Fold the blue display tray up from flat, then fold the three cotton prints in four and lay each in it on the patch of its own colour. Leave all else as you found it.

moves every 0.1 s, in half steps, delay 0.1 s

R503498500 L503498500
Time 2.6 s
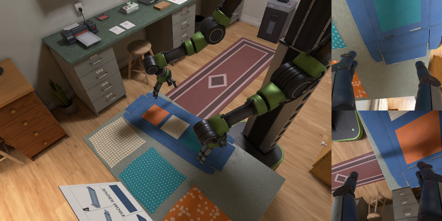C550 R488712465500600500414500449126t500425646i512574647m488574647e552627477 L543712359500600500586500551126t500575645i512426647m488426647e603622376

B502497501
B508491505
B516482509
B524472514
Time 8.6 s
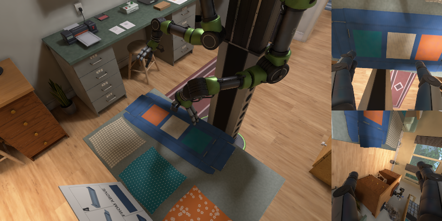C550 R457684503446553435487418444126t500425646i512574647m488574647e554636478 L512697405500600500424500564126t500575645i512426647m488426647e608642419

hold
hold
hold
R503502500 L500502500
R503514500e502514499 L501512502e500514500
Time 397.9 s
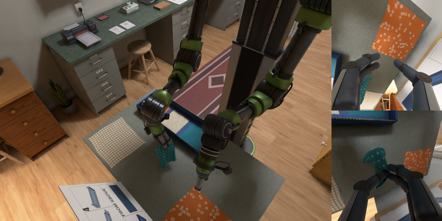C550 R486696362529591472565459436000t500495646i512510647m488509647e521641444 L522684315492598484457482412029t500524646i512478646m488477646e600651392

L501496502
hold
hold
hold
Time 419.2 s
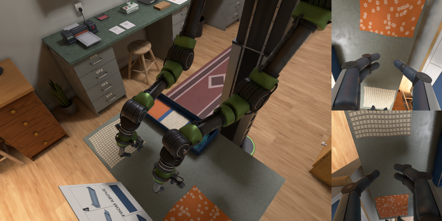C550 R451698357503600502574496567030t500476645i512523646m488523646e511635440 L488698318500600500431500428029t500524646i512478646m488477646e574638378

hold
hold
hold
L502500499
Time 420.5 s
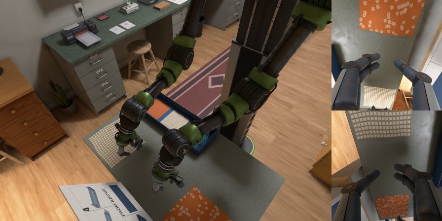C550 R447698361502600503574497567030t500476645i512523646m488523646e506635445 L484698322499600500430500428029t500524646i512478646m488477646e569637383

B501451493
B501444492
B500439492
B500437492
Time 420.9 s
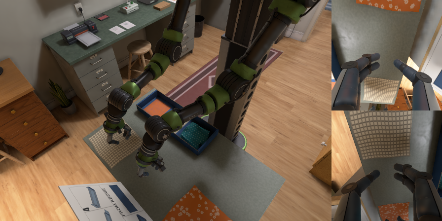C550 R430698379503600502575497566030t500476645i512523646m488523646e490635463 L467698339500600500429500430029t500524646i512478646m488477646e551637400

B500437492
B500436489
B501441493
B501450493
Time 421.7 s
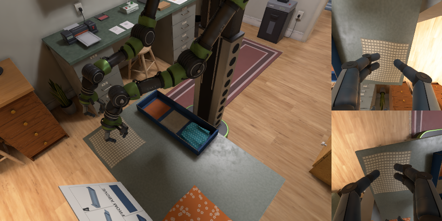C550 R396698418503600501578497562030t500476645i512523646m488523646e462636498 L431697377501600499426500433029t500524646i512478646m488477646e520637431

hold
hold
hold
hold
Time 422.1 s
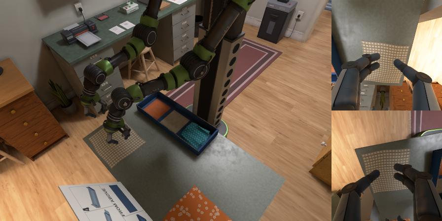C550 R400697414502600503578497563030t500476645i512523646m488523646e462636497 L434698373499600501426500433029t500524646i512478646m488477646e520636431

hold
hold
R506500498
hold
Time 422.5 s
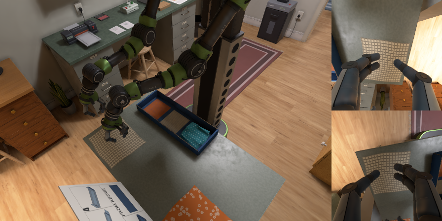C550 R398698417503600502578497562030t500476645i512523646m488523646e462636497 L433698376500600500426500433029t500524646i512478646m488477646e520637431

hold
hold
hold
hold
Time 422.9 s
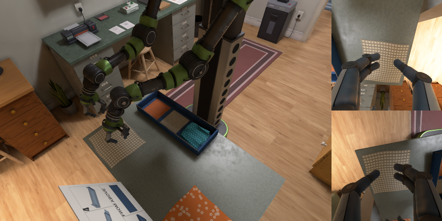C550 R398698416502600502578497563030t500476645i512523646m488523646e462636497 L433698375500600500426500433029t500524646i512478646m488477646e520636431

R501500504
R503506503 L501506502
R501518502e506508479 L501520502e512522487
R500538503e506528479 L500538503e512540487
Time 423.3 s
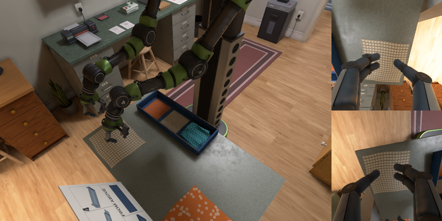C550 R399698416502600502578497562030t500476645i512523646m488523646e462637497 L433698375500600500426500433029t500524646i512478646m488477646e520637431

R498556504e505544478 L498558504e512556487
R498570504e505548478 L498570504e512562487
R498570504e505548478 L498570504e512562487
R500564503e506548479 L500564503e512562487
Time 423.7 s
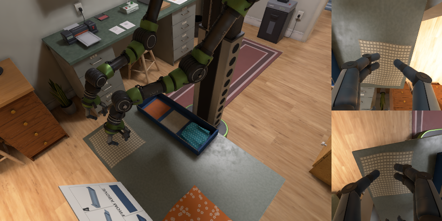C550 R398707416502600502578497562030t500476645i512523646m488523646e462645497 L433707375500600500426500433029t500524646i512478646m488477646e520646431

R501560504e506548479 L500560503e512562487
R501558504e504548480 L500558503e512560487
R501550504e504548480 L500550503e512560487
R500534503e504536480 L500534503e512548487
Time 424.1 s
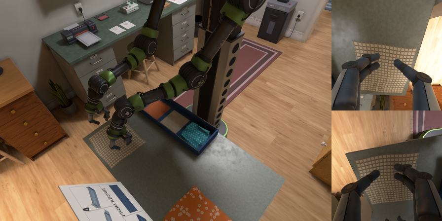C550 R399717416502600502578497563030t500476645i512523646m488523646e462655497 L433717375500600500426500433029t500524646i512478646m488477646e520655431

hold
hold
hold
hold
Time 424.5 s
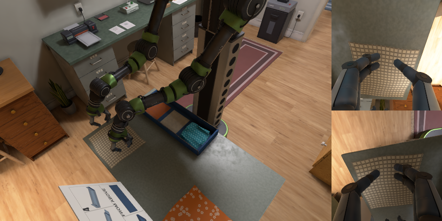C550 R398719416502600502578497563030t500476645i512523646m488523646e462658497 L433719375500600500426500433029t500524646i512478646m488477646e520659431

R500518506 L498518504
R498534504 L498534504
R498546504 L495546504
R497550503 L495552504
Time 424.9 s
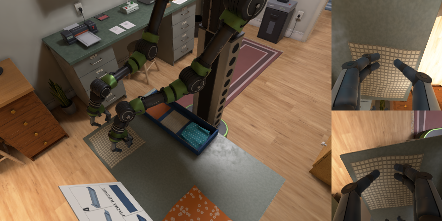C550 R398722416502600502578497563030t500476645i512523646m488523646e462658497 L433722375500600500426500433029t500524646i512478646m488477646e519658431

R500552503 L497552505
R500550503500498500500 L500550506
R500536503 L500536506
hold
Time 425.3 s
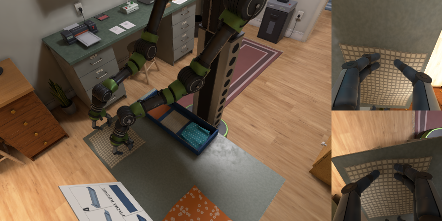C550 R398730416503600503578496563030t500476645i512523646m488523646e461656495 L433730375500600500426500433029t500524646i512477646m488477646e518657430

hold
L500504503
hold
hold
hold
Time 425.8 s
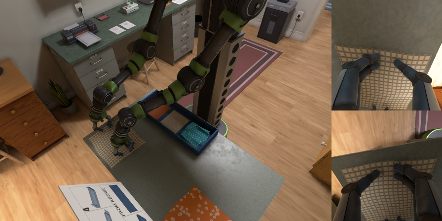C550 R398732416502600502577497563030t500476645i512523646m488523646e461656495 L433732375500600500426500433029t500524646i512477646m488477646e518657430

L498502504
R500502506
L497504505
hold
R498502504 L498502504
hold
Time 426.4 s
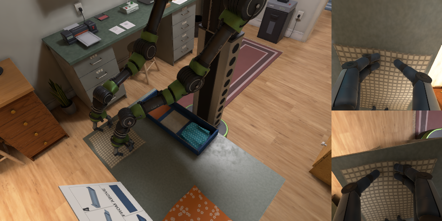C550 R398732416502600502577497563030t500476645i512523646m488523646e461656495 L432732376500600500426500433029t500524646i512477646m488477646e518657430

hold
hold
R501504504 L500504503
R501510504 L501510502
R503512503499500498500 L501510502500498500500
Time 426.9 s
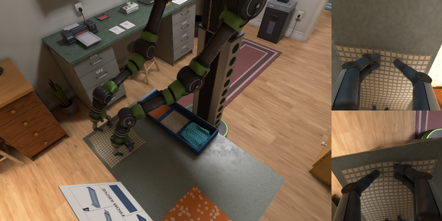C550 R398732416502600502577497563030t500476645i512523646m488523646e460656495 L432732376500600500426500433029t500524646i512477646m488477646e518657430

R501514502
R500512503 L498504501
R501512504
R502510506 L498506501
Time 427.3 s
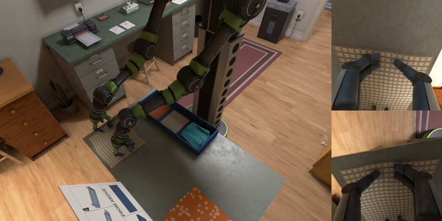C550 R398733416502600502577497563029t500477645i512523646m488523646e460655494 L433733376500600500426500433029t500524646i512477646m488477646e517656430

R502508506t500498501i500499500 L498508501
hold
L500510503t500501500
Rt500498501
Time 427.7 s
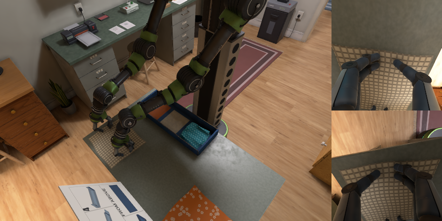C550 R398733416502600501578497563029t500477645i512523646m488523646e460655494 L432733375500600500426500432029t500523645i512477646m488477646e517656429

Rt500497501 Lt500502500
hold
Li500500501
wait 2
R501508504500500500500
R501508504498500501500 Lt500501501
Rt500497501 L500510503502500499500
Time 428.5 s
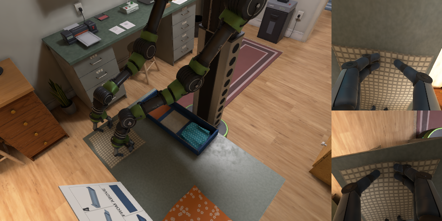C550 R398733416501600501578498563029t500477645i512523646m488523646e460656495 L432733375500600500426500432030t500524645i512477646m488477646e517656429

Rt500496502
R501508504
hold
R501510504 L501510504
Ri500501501
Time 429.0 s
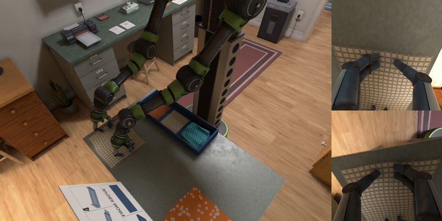C550 R398733416501600500578499563029t500477646i512523647m488523646e461656495 L432733375500600500426500432030t500524645i512477647m488477646e516656429

hold
Rt500495501
Lt500502500
hold
Rt500503500i500496500m500497500 Lt500497500i500504500m500504500
Rt500505500i500495500m500496500 Lt500496500i500505500
R501508504m500496500 Lt500496500i500505500m500504500
Rt500506500i500495500m500496500 Lt500495500i500505500m500504500
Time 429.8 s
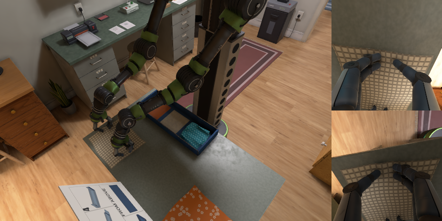C550 R398733415501600500578499563023t500479646i512519646m488520646e461656495 L432733375500600500426500432023t500521645i512481646m488481646e516656429

Rt500506499i500495500m500496500 Li500505500m500504500
R504510507t500506499i500495500m500496500 Lt500496500i500505500m500504500
Rt500505500i500495500m500496500 Lt500496500i500505500m500505500
Rt500504500i500496500m500496500 Lt500496500i500505500
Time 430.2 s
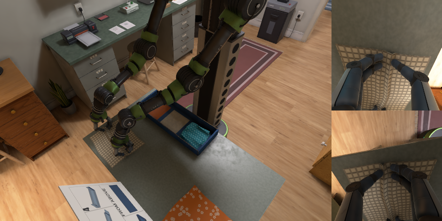C550 R398733415501600500578499563013t500485645i512514646m488516646e461656495 L432733375500600500426500432015t500517645i512485647m488485646e517656429

Rt500504500i500496500m500496500 Lt500496500i500505500m500505500
Rt500505500i500496500m500495500 Lt500496500i500505500m500505500
Ri500496500m500495500 Lt500495500i500501500m500505500
Rt500504500i500496500m500495500 Lt500495500m500505500
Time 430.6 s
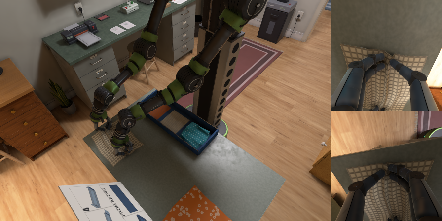C550 R398733415501600500578499563003t500490645i512510646m488511647e461656495 L432733375500600500426500432007t500513646i512486647m488491647e517656429

Rt500505500i500496500m500495500 L503510503t500497500m500505500
Rt500505500i500496500m500495500 Lt500501500m500505500
Rt500505500i500495500m500495500 Lm500506500
Rt500506500i500499500m500494500 Lm500506500
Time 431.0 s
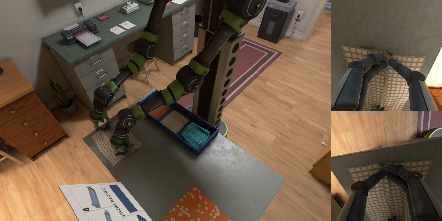C550 R398733415501600500578499563000t500492646i512509647m488508647e461656495 L432733375500600500426500432006t500514646i512486647m488495647e517656429

Rt500501499m500494499 Lt500496499i500503499m500502499
Rt500504498i500497499m500497499 Lt500492498i500506498m500503498
Rt500507497i500494498m500495498 Lt500490497i500507498m500504497
R501510507t500511496i500492498m500493497 L500510503i500506498
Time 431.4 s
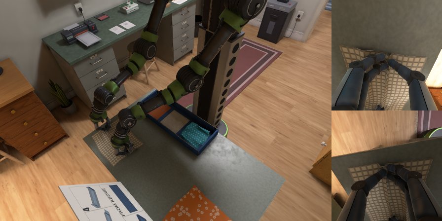C550 R398733415501600500578499563000t500492646i512509647m488506647e461656495 L432733375500600501426500432000t500510645i512490646m488497646e517656429

Rt500512495i500492497m500492496 Lm500505498
hold
R501508507i500492497 L501510504
hold
R501510507
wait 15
R501494507 L503496503
R501480507500500500500 L503482503
R501466507 L501466502499502498500
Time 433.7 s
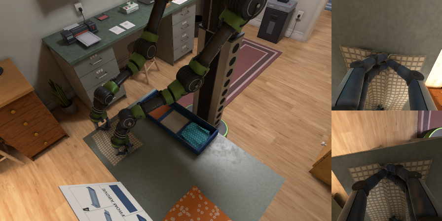C550 R398733415501600501578499563000t500493646i512508647m488506647e461657496 L432733375500600501426500432000t500509644i512491645m488496646e517656429

R500456506500500503500m500493497 L500456503t500495498i500503499
R500452506498500504500 L500452503496502501500
R500454503497500505500 L500452503495500504500
R498454501495500507500 L498454501495500504500t500495498
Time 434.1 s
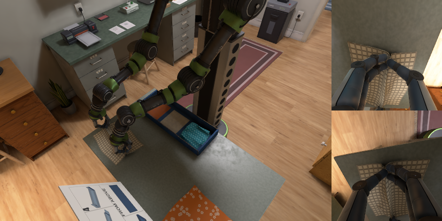C550 R398726416500600500578500563000t500494646i512507647m488506647e463659498 L432726375500600499426499433000t500508644i512493645m488496646e519658431

R497454500495500507500 L497454500495500504500m500506498
R497454503495500507500 L496454498494500505500
R497454503494500505500t500509496 L496454498494500505500
R497454503494500505500 L497454500495500507500m500506497
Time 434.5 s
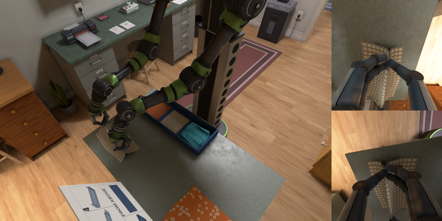C550 R398718415496600497577505563000t500494646i512507647m488506647e465661500 L432719375497600496426495433000t500508644i512494645m488496647e521660432

R496454501494500505500 L497454500495500507500
R496454501495500507500 L497454500495500507500
R497454500495500507500 L497454500494500505500
R497454500495500507500 L497454500494500505500
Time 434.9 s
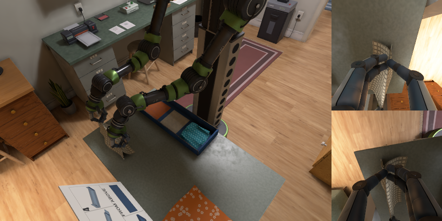C550 R397711415493600494577510563000t500494646i512507647m488506647e466662501 L432711374493600494426491433000t500508644i512494645m488496647e523661433

R498456501 L497456500494500505500
R497468503497500503500 L498468501
hold
hold
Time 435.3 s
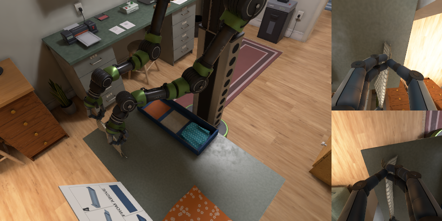C550 R397704414490599492577513563000t500494646i512507647m488506647e466662501 L431704374490599491426487434000t500508644i512494645m488496647e523661433

hold
hold
hold
hold
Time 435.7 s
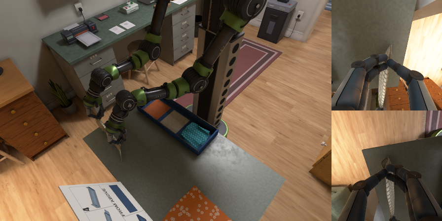C550 R397704414490599492577513563000t500494646i512507647m488506647e466662501 L431704374490599491426487434000t500508644i512494645m488496647e523661433

hold
hold
hold
hold
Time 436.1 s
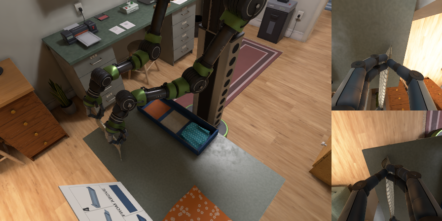C550 R397704414490599492577513563000t500494646i512507647m488506647e466662501 L431704374490599491426487434000t500508644i512494645m488496647e523661433

hold
hold
hold
hold
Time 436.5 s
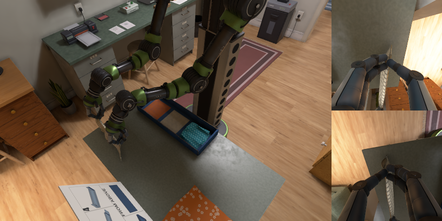C550 R397704414490599492577513563000t500494646i512507647m488506647e466662501 L431704374490599491426487434000t500508644i512494645m488496647e523661433

hold
hold
hold
hold
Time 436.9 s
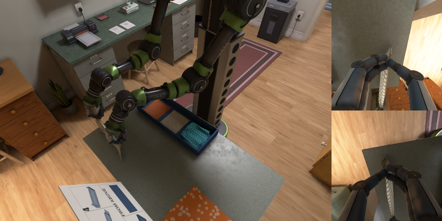C550 R397704414490599492577513563000t500494646i512507647m488506647e466662501 L431704374490599491426487434000t500508644i512494645m488496647e523661433

hold
hold
hold
hold
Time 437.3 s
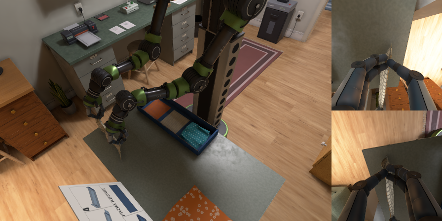C550 R397704414490599492577513563000t500494646i512507647m488506647e466662501 L431704374490599491426487434000t500508644i512494645m488496647e523661433

hold
hold
hold
hold
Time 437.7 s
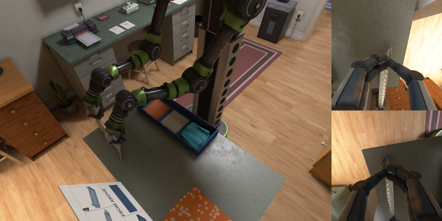C550 R397704414490599492577513563000t500494646i512507647m488506647e466662501 L431704374490599491426487434000t500508644i512494645m488496647e523661433

R509508511498500504500 L506508510497500503500
R517516517497500505500 L514516520495500504500
R524524525495500507500 L522522526494500505500
R525526526494498508500 L525524529492500506500
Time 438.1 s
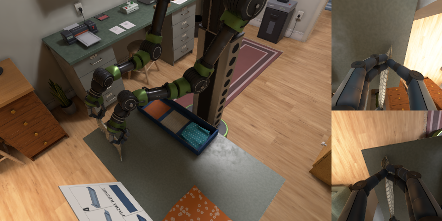C550 R399705416487599490577516562000t500494646i512507647m488506647e469664504 L433706375489599489427484434000t500508644i512494645m488496647e526664435

R526524528492498506500 L526524528494500508500
R528524526492500509500 L526524528494500508500
R528524526494500508500 L528522526494500508500t500495498
R529522528494500508500 L527522529491500508500
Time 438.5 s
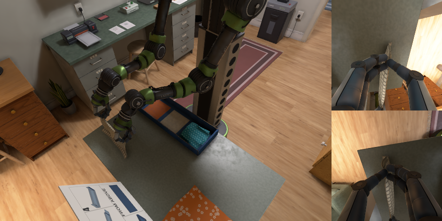C550 R403709419483598487576522562000t500494646i512507647m488505647e475669510 L437709379484598486428479435000t500508644i512494645m488496647e533668439

R527522529494500508500 L527522529491500508500
R527522529492500509500 L527522529491500508500
R527522529492500509500 L527522529494500508500
R526524528491500508500 L528524526494500508500
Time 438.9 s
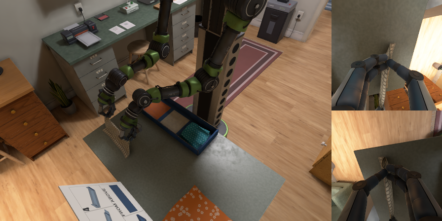C550 R407712423478596483574528561000t500494646i512507647m488505647e481672517 L442712383480596481429472436000t500508644i512494645m488496647e541671444

R526526528491500508500 L526526528492500509500
R525528526492500509500 L525528526492500509500
R525528526492500509500 L526528528491500508500
R525528526492500509500 L525528526491500508500
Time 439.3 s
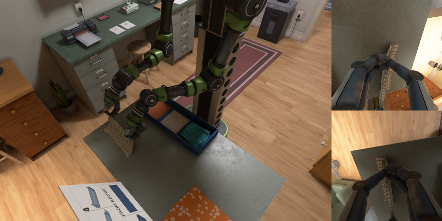C550 R412716427473594479573534559000t500494646i512507647m488505647e486674524 L446716387475594477430466437000t500508644i512494645m488496647e549674448

R525528526492498509500 L525528526491500508500
R525528526492498509500 L525528526492500509500
R525528526492500509500 L525530526492500509500
R525528526492500509500 L523532527492500509500
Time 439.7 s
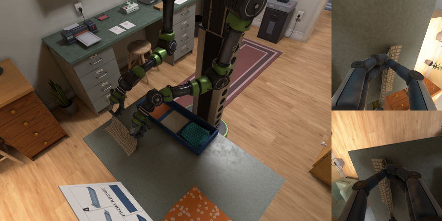C550 R416720430468591474571541558000t500494646i512507647m488505647e491675530 L450720390470592473432460439000t500508644i512494645m488496647e556675451

R525530526494500508500 L523532527492500509500
R524530525494500508500 L523532527492500506500
R522530526492500509500 L525532526492500506500
R522530526492500509500 L523532527491500508500
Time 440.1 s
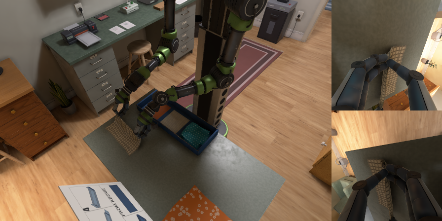C550 R420725434464589471569546556000t500494646i512507647m488505647e495676536 L454724393466589469434454440000t500508644i512494645m488496647e562676454

R524528525492498509500 L526532528492500509500
R525526526494498508500 L525530529492500509500
R526524528494498508500 L526528528494500508500
R525522526494500508500 L523524527494500508500
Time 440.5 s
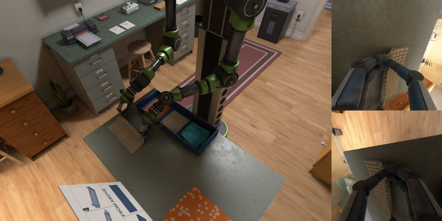C550 R424729437460586467566552555000t500494646i512507647m488505647e498676542 L458728397462585465437448442000t500508644i512494645m488496647e569676456

R517516520494500505500 L518518521
L510512515497500503500
hold
hold
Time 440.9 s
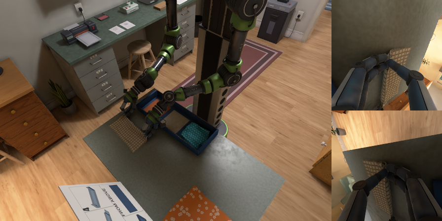C550 R426730439458584465565555553000t500494646i512507647m488505647e500676545 L460730399460584463438445443000t500508644i512494645m488496647e572676457

R498504504
hold
hold
hold
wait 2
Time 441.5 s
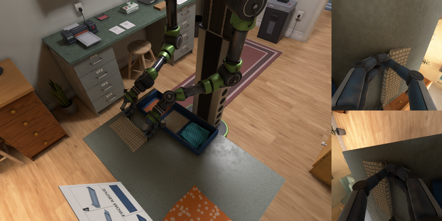C550 R426731439458584465565555553000t500494646i512507647m488505647e500676545 L460730399460584463438445443000t500508644i512494645m488496647e572676457

R497502503
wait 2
R497488505505500496500 L501492504503500495500
R498474507506500492500 L502478506506500492500
R499464508511500488500 L502468506509500489500
R501460507511500485500 L504464507511502488500
